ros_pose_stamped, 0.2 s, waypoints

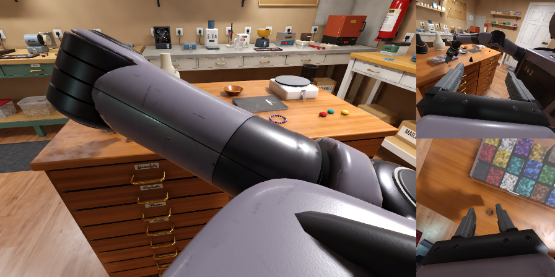R 647 -352 63, 45 -7 -89, -17 -99 -1, 46. L 422 117 272, -15 -99 -7, -99 16 -2, 94. Camera 110 -72 369, 49 -68 -55, -81 -59 0
right_pose: {position: {x: 0.6467, y: -0.3523, z: 0.0630}, orientation: {x: 0.969, y: -0.084, z: 0.231, w: 0.015}}
right_gripper: {position: 0.0457}
left_pose: {position: {x: 0.4223, y: 0.1174, z: 0.2720}, orientation: {x: 0.471, y: -0.560, z: 0.448, w: 0.514}}
left_gripper: {position: 0.0940}

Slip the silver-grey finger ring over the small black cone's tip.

right_pose: {position: {x: 0.6475, y: -0.3601, z: 0.0407}, orientation: {x: 0.969, y: -0.089, z: 0.231, w: 0.018}}
left_pose: {position: {x: 0.4224, y: 0.1175, z: 0.2719}, orientation: {x: 0.471, y: -0.560, z: 0.447, w: 0.515}}
